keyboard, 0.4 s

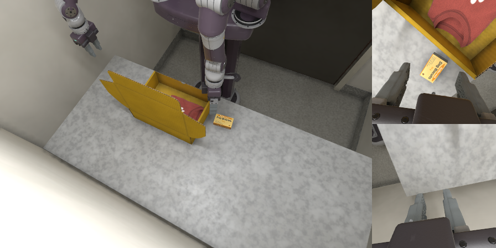R -460 785 714, 1 100 0, -50 1 -87, 31. L 35 895 488, -4 98 -20, -1 20 98, 77. Base. Camera 1047, -8 91 41, 100 8 0

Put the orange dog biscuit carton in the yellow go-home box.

L> d34 f14 s8 i3 e10 l3
